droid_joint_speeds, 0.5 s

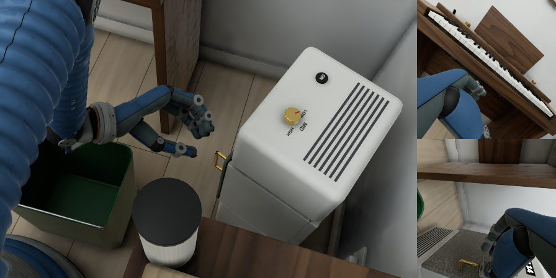R joints 87 -8 11 90 62 78 -74, 590 -372 432, -7 -86 -50, 100 -8 0, 27, tips 26 48 198, 37 101 199, 7 102 200, -22 103 194. L joints 104 22 2 121 -44 80 61, 601 180 651, 36 -88 -33, -92 -39 5, 154, tips 26 17 196, 37 -167 198, 7 -168 200, -22 -169 194. Torso joints 65. Camera 131 -488 1441, 42 7 -90, 29 -96 6

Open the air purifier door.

[0.05, 0.00, 0.01, 0.05, 0.01, 0.00, 0.00, 0.82, 0.000, 0.000, 0.000, 0.000, 0.000, 0.000, 0.000, 0.000, 0.000, 0.000, 0.000, 0.000, 0.05, 0.00, -0.01, 0.04, 0.00, -0.01, 0.00, 0.00, 0.000, 0.000, 0.000, 0.000, 0.000, 0.000, 0.000, 0.000, 0.000, 0.000, 0.000, 0.000, -0.077]
